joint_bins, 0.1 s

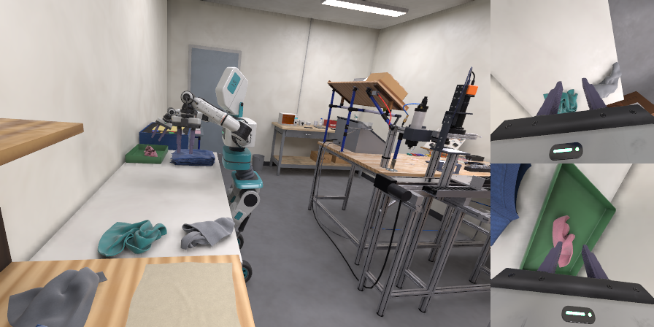R joints 100 52 -95 67 -90 67 -93, 667 -409 991, 46 4 -89, 84 30 45, 50. L joints 153 72 -126 90 99 -115 87, 383 510 1132, 3 13 -99, -97 26 0, 50. Torso joints 335. Base. Camera 321 1733 1455, -19 -94 -29, -98 17 9

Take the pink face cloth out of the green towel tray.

128 129 128 129 127 127 129 101 128 128 128 128 128 128 128 99 128 128 128 128
